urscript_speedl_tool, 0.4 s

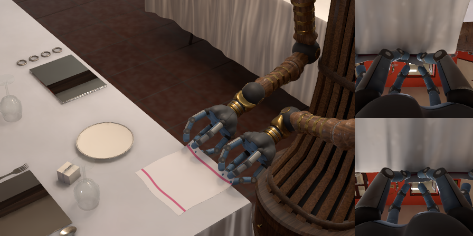R 45 1290 1523, -75 34 -57, 23 -67 -71, 36, tips 0 -26 179, 28 0 179, 0 30 179, -30 0 179. L 154 1289 1376, -75 34 -57, 62 66 -42, 35, tips 0 25 179, 30 0 179, 0 -29 179, -30 0 179. Camera 2076, 0 61 79, 100 1 0

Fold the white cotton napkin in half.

speedl(in_tool([-0.003, 0.001, 0.008, 0.00, 0.00, 0.00]), a=5) # right
rq_move(225) # right
set_thumb([0.000, 0.011, -0.001]) # right
set_index([-0.017, 0.000, 0.000]) # right
set_middle([0.000, -0.014, 0.000]) # right
set_ring([0.014, 0.000, 0.000]) # right
speedl(in_tool([-0.002, -0.002, 0.008, 0.00, 0.00, 0.00]), a=5) # left
rq_move(228) # left
set_thumb([0.000, -0.016, 0.000]) # left
set_index([-0.012, 0.000, 0.000]) # left
set_middle([0.000, 0.014, 0.000]) # left
set_ring([0.014, 0.000, 0.000]) # left
